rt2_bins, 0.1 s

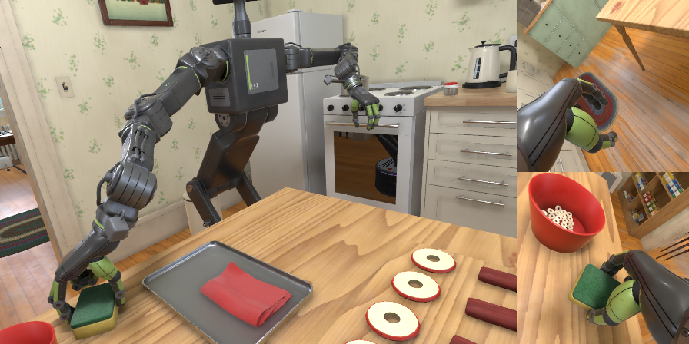R 357 -756 25, 1 1 -100, -49 -87 -1, 61, tips 15 7 125, 24 83 126, 6 83 125, -10 40 65, -21 39 59. L 369 220 151, 0 1 -100, -95 30 0, 47, tips 15 -16 124, 24 -78 125, 6 -78 125, -10 -40 66, -21 -39 59. Camera 895 -858 383, -68 67 -31, 72 68 -10

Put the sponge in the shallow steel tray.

0 129 128 133 128 128 128 140 128 128 128 128 127 127 128 128 128 128 128 128 128 127 127 128 128 128 128 128 128 129 128 128 128 128 128 128 128 128 128 128 128 128 128 128 128
